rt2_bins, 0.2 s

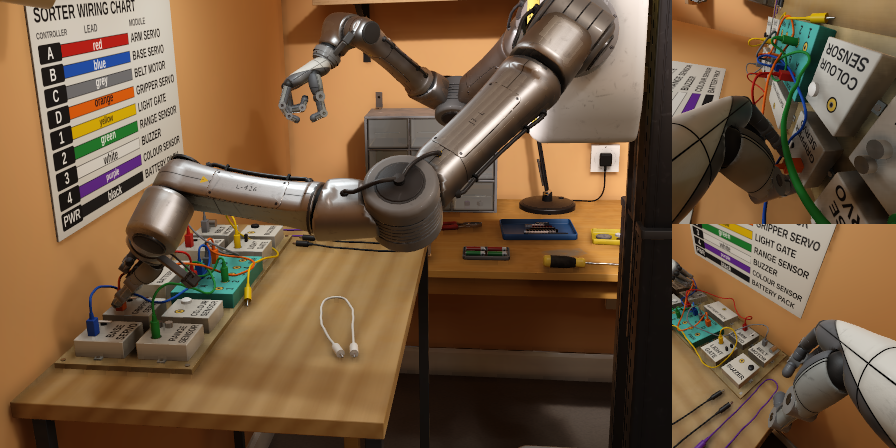R 600 -243 242, -12 32 -94, 94 34 0, 10, tips 17 32 122, 18 70 123, 7 47 80, -11 43 71. L 780 362 65, 66 -6 -75, 3 100 -5, 15, tips 15 -28 134, 16 -71 135, 7 -47 80, -11 -44 71. Base. Camera 216 1546 545, 17 -94 -28, -99 -17 -4

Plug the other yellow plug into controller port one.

0 128 128 128 128 128 128 231 128 128 128 128 128 128 128 128 128 128 128 128 120 128 155 128 128 128 228 128 127 128 129 129 128 128 128 128 128 128 128 128 128 128
